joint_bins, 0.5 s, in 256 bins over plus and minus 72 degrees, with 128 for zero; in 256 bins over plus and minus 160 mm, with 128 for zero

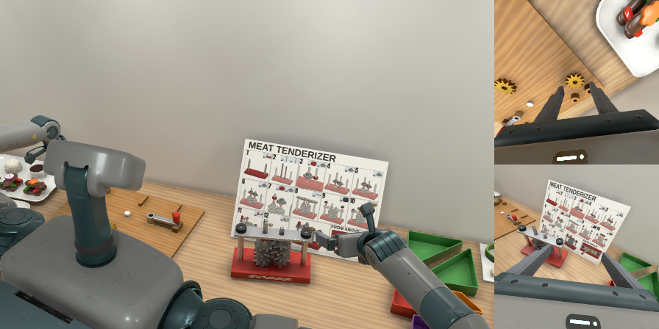R joints 96 77 -99 128 -111 31 -156, 608 -272 228, 65 53 -55, 63 -78 0, 128. L joints 80 80 -92 89 -86 59 -17, 592 595 53, 31 -15 -94, 41 91 0, 64. Torso joints 730. Base. Camera -460 -565 1169, 73 39 -57, 49 -87 2

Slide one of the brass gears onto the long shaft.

128 128 128 128 128 128 128 255 128 128 128 128 128 128 128 127 128 128 128 128
